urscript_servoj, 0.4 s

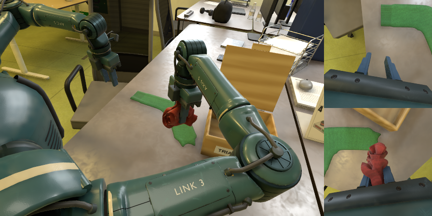R joints 93 30 -80 94 -87 101 -94, 471 -109 141, 0 0 -100, -36 -93 0, 23. L joints 111 52 -99 120 -86 87 -103, 420 195 148, 20 2 -98, 15 -99 1, 36. Torso joints 228. Base. Camera 84 -372 532, 59 52 -62, 70 -71 7
servoj([1.6159, 0.5227, -1.3930, 1.6433, -1.5141, 1.7652, -1.6443]) # right
rq_move(202) # right
servoj([1.9345, 0.8997, -1.7222, 2.0929, -1.5040, 1.5233, -1.8060]) # left
rq_move(171) # left
set_torso([0.228])
set_base([0.000, 0.000, 0.0000])

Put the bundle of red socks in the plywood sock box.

servoj([1.6299, 0.5565, -1.4035, 1.4186, -1.5569, 1.7689, -1.5947]) # right
rq_move(224) # right
set_base([0.000, 0.000, 0.0001])
